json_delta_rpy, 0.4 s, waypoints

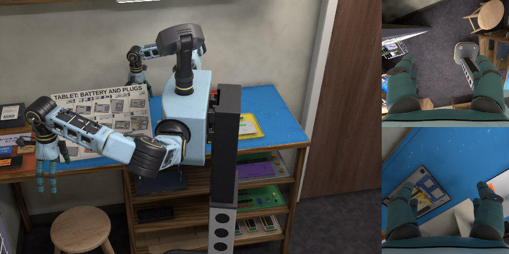R 347 -566 961, -1 1 -100, -95 32 1, 112, tips 19 -66 131, 19 66 131, -19 66 131, -19 -66 131. L 388 409 1288, 0 0 -100, 0 -100 0, 112, tips 19 66 131, 19 -66 131, -19 -66 131, -19 66 131. Base. Camera -112 1419 2227, 8 -81 -59, -99 -10 1

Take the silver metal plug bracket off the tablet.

{"right": {"position": {"x": 102.7, "y": 31.4, "z": -0.7}, "rotation": {"roll": -0.5, "pitch": -0.6, "yaw": 28.2}, "thumb": {"thumb_x": 0.0, "thumb_y": -0.4, "thumb_z": -0.2}, "index": {"index_x": 0.0, "index_y": -0.1, "index_z": 0.4}, "middle": {"middle_x": 0.0, "middle_y": -0.7, "middle_z": 0.0}, "ring": {"ring_x": 0.0, "ring_y": 0.2, "ring_z": 0.4}}, "left": {"position": {"x": 0.1, "y": 0.3, "z": -0.1}}}
